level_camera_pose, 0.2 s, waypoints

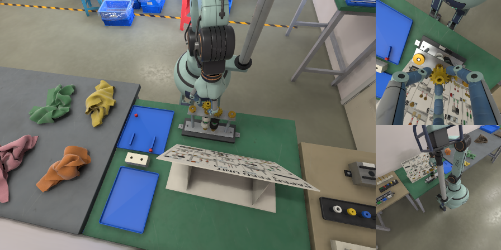R 56 516 363, 0 100 3, 98 1 -21, 34, tips 0 -24 146, 23 12 147, -21 13 146. Base. Camera 1484, -2 88 48, 100 3 0
R514629341500600503598501479034t500500500i500500500m500500500 B500500500

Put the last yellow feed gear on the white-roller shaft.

R514630341500600503598501479019t500508497i489495496m512494495
